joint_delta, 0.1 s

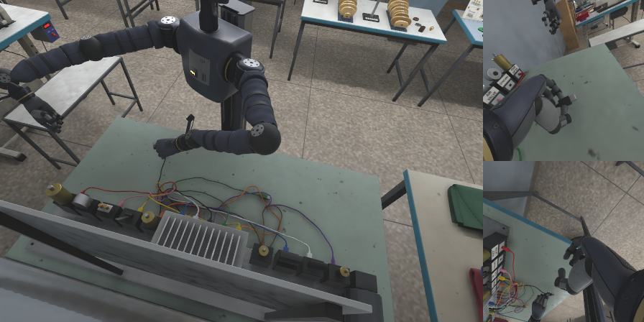R joints 86 29 -81 28 -65 99 -102, 656 -242 153, -24 91 -34, 9 -33 -94, 10, tips 18 29 107, 18 65 108, 6 43 74, -10 41 66, -22 40 59. L joints 99 50 -132 129 9 -20 95, 408 60 38, -3 -35 -94, -71 67 -23, 5, tips 18 -33 106, 18 -60 108, 7 -46 62, -10 -43 56, -22 -42 50. Torso joints 652. Base. Camera 684 677 862, -46 -34 -82, -65 76 5

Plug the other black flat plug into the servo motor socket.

R500500500499500500500500t500500499i500501500m500500500r500500500l500500500 L503515493501491523488495t501492495i502509495m500500500r500500499l501500500
